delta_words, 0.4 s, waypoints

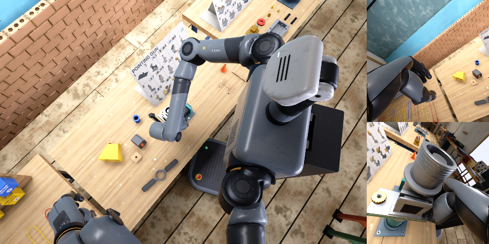R -27 1121 326, -4 100 8, 87 0 49, 13, tips 16 31 123, 25 61 124, 6 61 125, -14 42 56. L -265 643 -43, 0 100 0, 80 0 -59, 32, tips 17 -23 124, 26 -71 125, 6 -71 124, -13 -40 66. Base. Camera 1302, 0 96 29, 100 0 0

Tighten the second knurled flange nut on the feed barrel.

R up 1 near 1 tipaway 0 open 3t500498500i500501500m500501500r500500500 L right 0 close 1t500500500i500499500m500500500r500500500 B500500500
